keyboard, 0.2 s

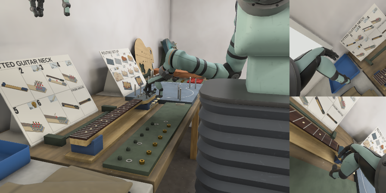R 37 260 1036, -2 100 1, -80 -2 60, 15, tips 14 20 91, 14 59 92, 6 37 62. L -227 -60 631, 0 100 0, 94 0 -34, 70, tips 12 2 105, 18 -80 105, 3 -81 105. Base. Camera 329, 0 24 97, 100 0 0

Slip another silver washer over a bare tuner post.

R> d13 f6 s32 q2 x1
